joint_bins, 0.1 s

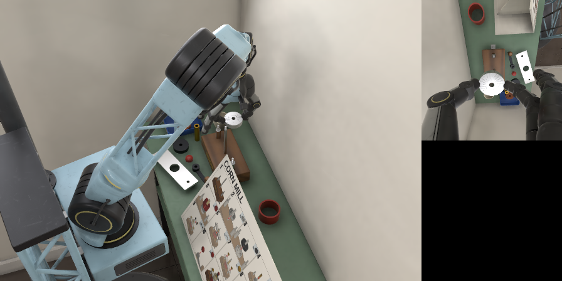R joints 38 29 70 124 -36 51 -109, 534 165 271, 0 0 -100, -96 29 0, 49, tips 0 -37 176, 30 95 176, 0 35 177, -30 95 176. Torso joints 542. Camera -52 -772 1482, 30 56 -77, 88 -48 -1

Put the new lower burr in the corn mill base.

118 134 122 128 122 125 131 57 128 128 128 128 128 128 128 128 128 128 128 128 128
